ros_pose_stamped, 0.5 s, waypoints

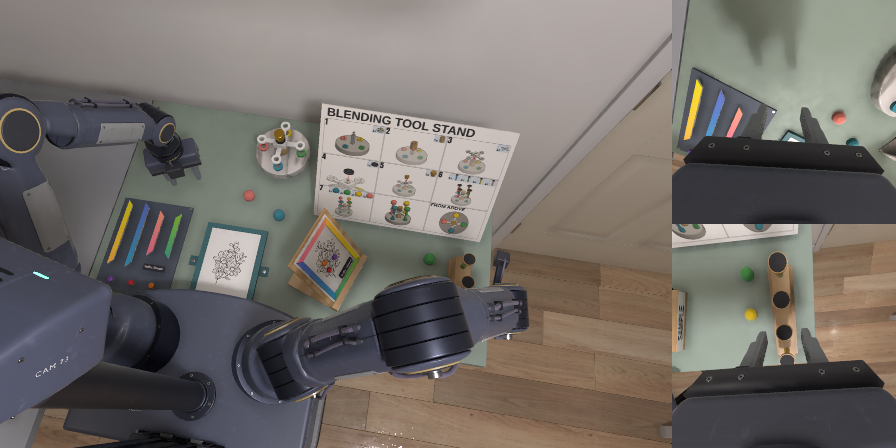R 247 -523 133, 26 0 -97, 0 -100 0, 48. L 445 166 94, 0 0 -100, 44 -90 0, 48. Base. Camera -9 -276 1105, 36 6 -93, 17 -99 0
right_pose: {position: {x: 0.2475, y: -0.5232, z: 0.1333}, orientation: {x: 0.992, y: 0.000, z: 0.129, w: 0.001}}
right_gripper: {position: 0.0483}
left_pose: {position: {x: 0.4453, y: 0.1658, z: 0.0938}, orientation: {x: 0.974, y: 0.225, z: 0.001, w: 0.000}}
left_gripper: {position: 0.0476}
base: {forward: 0.0000, left: 0.0000, turn_left: 0.000}

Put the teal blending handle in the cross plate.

right_pose: {position: {x: 0.2491, y: -0.5239, z: 0.0906}, orientation: {x: 0.992, y: 0.002, z: 0.130, w: -0.001}}
right_gripper: {position: 0.0421}
left_pose: {position: {x: 0.4454, y: 0.1655, z: 0.0938}, orientation: {x: 0.975, y: 0.224, z: 0.001, w: 0.000}}
base: {forward: 0.0002, left: 0.0001, turn_left: 0.000}
